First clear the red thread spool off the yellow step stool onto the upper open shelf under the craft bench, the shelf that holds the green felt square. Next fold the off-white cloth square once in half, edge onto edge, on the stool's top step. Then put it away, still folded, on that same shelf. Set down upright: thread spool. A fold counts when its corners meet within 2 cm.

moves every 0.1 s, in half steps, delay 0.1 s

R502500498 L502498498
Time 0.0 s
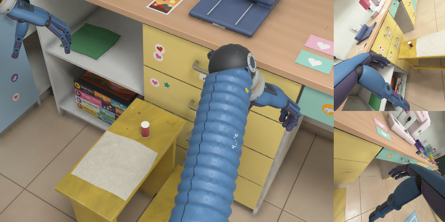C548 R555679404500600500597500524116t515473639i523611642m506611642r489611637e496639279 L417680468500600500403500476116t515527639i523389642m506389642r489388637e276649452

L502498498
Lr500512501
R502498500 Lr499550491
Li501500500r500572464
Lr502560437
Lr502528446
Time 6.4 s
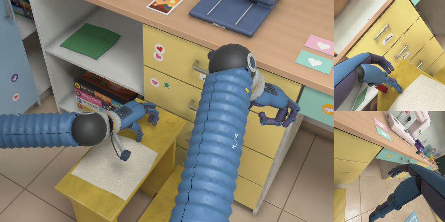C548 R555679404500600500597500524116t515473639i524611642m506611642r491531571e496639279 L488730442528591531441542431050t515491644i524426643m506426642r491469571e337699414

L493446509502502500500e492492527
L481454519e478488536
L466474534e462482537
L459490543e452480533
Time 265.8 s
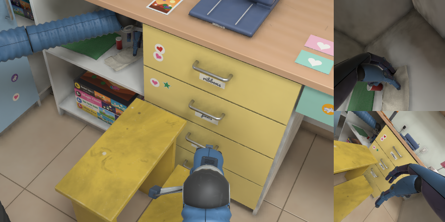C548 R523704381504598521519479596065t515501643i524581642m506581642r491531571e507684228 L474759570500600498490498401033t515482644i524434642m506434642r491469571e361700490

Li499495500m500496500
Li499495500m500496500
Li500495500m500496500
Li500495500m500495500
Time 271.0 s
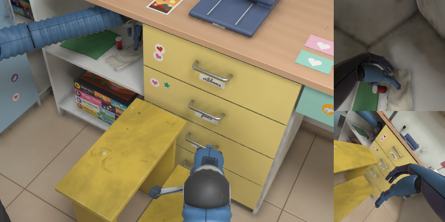C548 R523704381504598521519479596065t515501643i524581642m506581642r491531571e507684227 L475753572500600499493499400039t515482644i524428642m506427642r491469571e363699491

L488504499497514492500t500494500i500501499m500501499r500500498
L492506499499510492500t500501500i500503500m500502500r499500500
L496508500500506496500t500501500i500501500m500501500r500500501
L498508500t500504500i500503501m500504501r500500501
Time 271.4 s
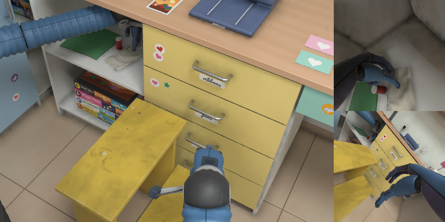C548 R523704381504598521519479596065t515501643i524581642m506581642r491531571e507684227 L473755572505600498485499401034t515480644i524432642m506431642r491469570e357699491

L500506500i500503500m500503500
L500508498i500503500
L500506498
hold
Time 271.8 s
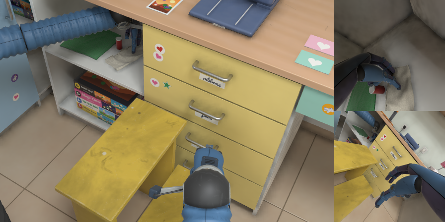C548 R523704382504598521519479596065t515501643i524581642m506581642r491531571e507684228 L473758572505600498484499401034t515483644i524434642m506434642r491469571e357699491

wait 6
L502498500
L502502500
L502506498
L500508498
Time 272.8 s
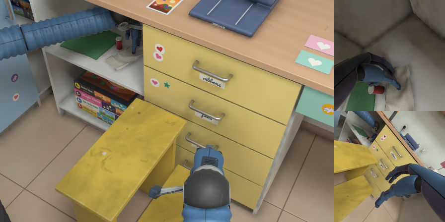C548 R523704381504598521519479596065t515501643i524581642m506581642r491531571e507684227 L473758572505600498484499401034t515483644i524434642m506434642r491469571e357700491

L500510498
hold
L500510498500500500500t500499500
hold
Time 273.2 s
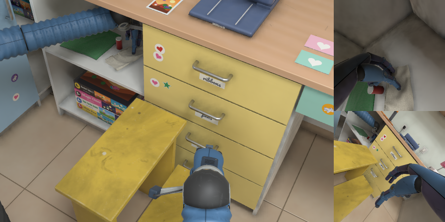C548 R523704381504598521519479596065t515501643i524581642m506581642r491531571e507684228 L473758572506600498484498401034t515483644i524434642m506434642r491469571e357700490

L500510496
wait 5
Lt499499500m500500501
hold
hold
L500510498498500500500
L500512498494500502500m501500501
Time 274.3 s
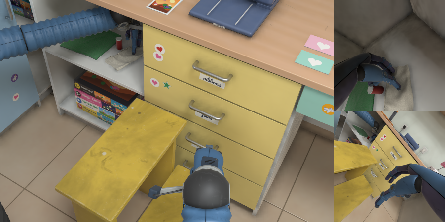C548 R523704381504598521519479596065t515501643i524581642m506581642r491531571e507684228 L473759572506600497484498401033t515483644i524434642m506435642r491469571e357700490

hold
hold
Lt500498500m500498501
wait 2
L500510496500500500500m500498502
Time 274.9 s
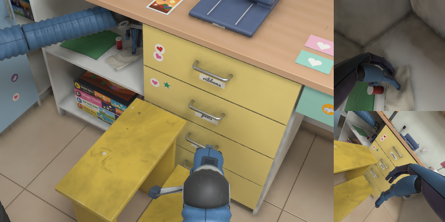C548 R523704381504598521519479596065t515501643i524581642m506581642r491531571e507684228 L473759572505600495484496401032t514483644i524435642m507436641r491469571e358700491

Lt501499500m500497502
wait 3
Li499496500m499496500
hold
Li499496500
Li499495500m500495500
Li500495500m500495501
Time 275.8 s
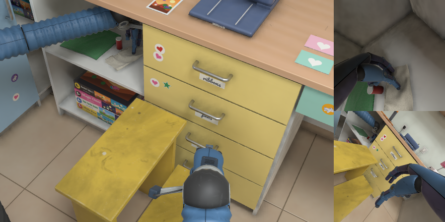C548 R523704381504598521519479596065t515501643i524581642m506581642r491531571e507684228 L473759572506600495484496401035t514482644i523432642m506433641r491469571e358700490

Li500495501m500495501
Li500494501m500494501
Li500494501
Lm500494501
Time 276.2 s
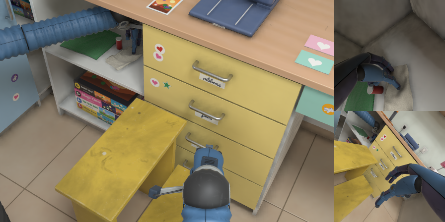C548 R523704381504598521519479596065t515501643i524581642m506581642r491531571e507684228 L473759572506600495484496401039t514482644i522428642m506428641r491469571e358700490

Li501494500m500494501
Lm500494501
Li501494500m500494501
hold
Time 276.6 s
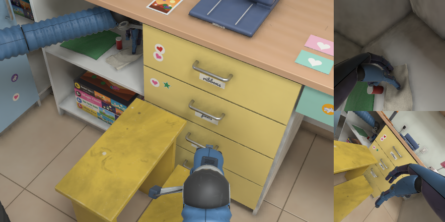C548 R523704381504598521519479596065t515501643i524581642m506581642r491531571e507684228 L473759572506600495484496401042t514482644i523423641m506425641r491469571e358700490

Li500497501
hold
Li499493500m500494501
Li500493500m500494501
Lm500494501
Li500493500m500494501
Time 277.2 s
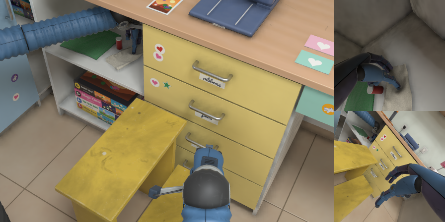C548 R523704381504598521519479596065t515501643i524581642m506581642r491531571e507684228 L473759572506600495484496401046t515481644i523418641m506421641r491469571e358700490

Lm500494501
Li500494500m500493501
hold
Lm500493501
hold
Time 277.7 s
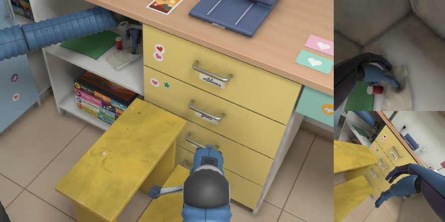C548 R523704381504598521519479596065t515501643i524581642m506581642r491531571e507684228 L473759572506600495484496401050t515481644i522413641m506418640r491469571e358700490

hold
Lm500493501
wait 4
L498508498
L498504498
L500500500i500497501
L500496500
L502492500502498504500m500496501
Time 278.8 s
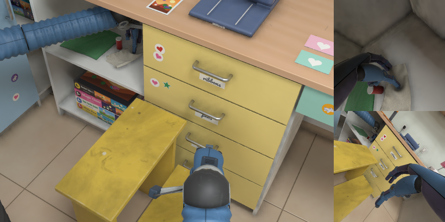C548 R523704381504598521519479596065t515501643i524581642m506581642r491531571e507684228 L473758572506600495484496401053t515481644i523411642m506413641r491469571e358700491

L504486500504494506500i500499500m500497501
L508480501507490508500
L510478501507486510500
L506484502
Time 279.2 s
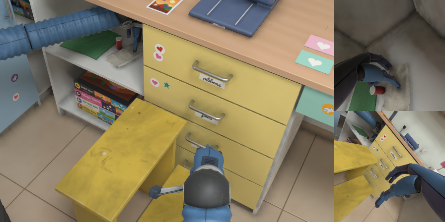C548 R523704381504598521519479596065t515501643i524581642m506581642r491531571e507684227 L474756573502600499490499401056t515481644i523410642m506410642r491469571e360699491

hold
hold
L500498498502500500500
hold
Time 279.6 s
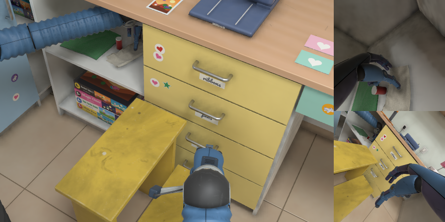C548 R523704381504598521519479596065t515501643i524581642m506581642r491531571e507684228 L474755573500600500492500400056t515481644i523410642m506410642r491469571e363699491

hold
L500496498e508510493
Le515530479
Le524548464
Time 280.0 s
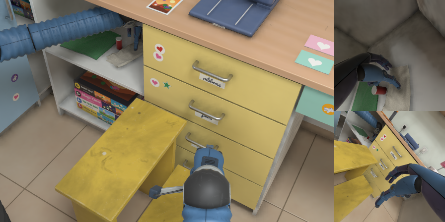C548 R523704381504598521519479596065t515501643i524581642m506581642r491531571e507684227 L474755573500600500493500400056t515481644i523410642m506410642r491469571e363700491

L502498500e531556458
R502498498 Le535554456
Le539552455
Le541548453
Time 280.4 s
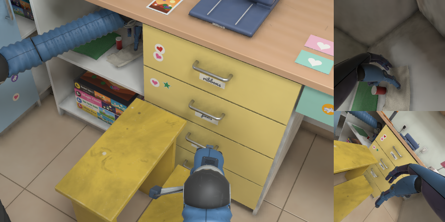C548 R523704381504598521519479596065t515501643i524581642m506581642r491531571e507684227 L474755573500600500493500400056t515481644i523410642m506409642r491469571e368710483

Le543546453
L500498498e545542453
Le536528465
hold
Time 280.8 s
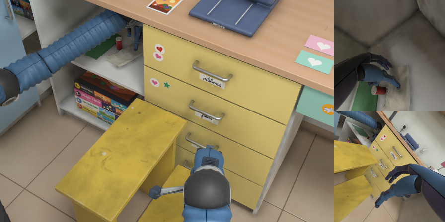C548 R523704381504598521519479596065t515501643i524581642m506581642r491531571e507684227 L474755573500600500492500400056t515481644i523410642m506409642r491469571e376720473

hold
hold
R500498500
hold
R500498498 Lt499502500i501503500m501503500
